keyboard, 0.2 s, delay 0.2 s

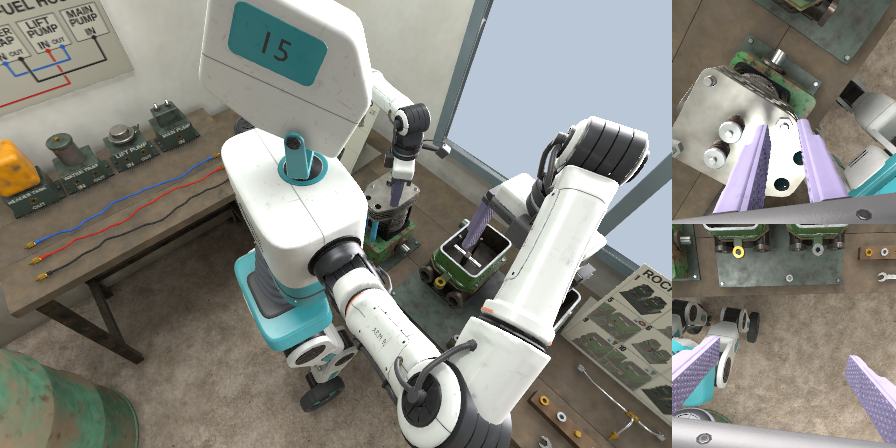R 270 500 264, 0 100 0, 49 0 -87, 128. L 168 730 617, 0 100 0, -16 0 -99, 28. Base. Camera 1036, 0 81 58, 100 -1 0

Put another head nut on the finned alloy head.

L> a25 r9 w35 q7
